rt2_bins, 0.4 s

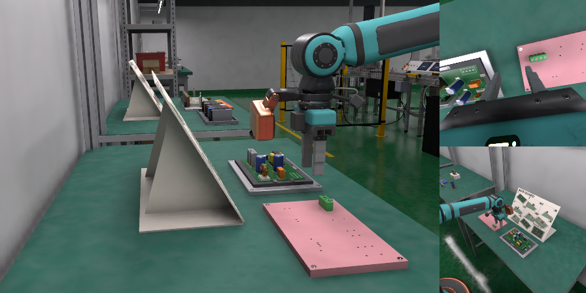R 698 -64 80, 0 -1 -100, 10 99 -1, 52. Camera 1104 712 321, -25 -94 -22, -96 26 -1

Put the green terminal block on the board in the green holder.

0 129 161 110 129 128 126 134
